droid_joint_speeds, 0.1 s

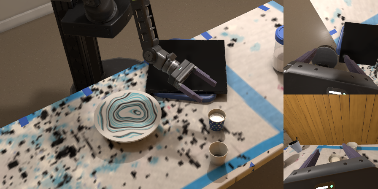R joints 9 41 -43 103 155 48 24, 628 -601 179, 87 -39 -29, -41 -91 0, 91. L joints -52 31 -22 90 -6 72 34, 461 -33 286, 0 0 -100, 0 -100 0, 110. Torso joints 530. Camera 725 -1697 1298, -22 66 -71, 97 23 -8

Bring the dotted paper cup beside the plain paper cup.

[-0.16, -0.07, -0.17, 0.03, -0.05, -0.05, 0.11, 0.17, 0.00, -0.03, 0.02, -0.10, -0.01, 0.13, 0.01, 0.00, -0.098]
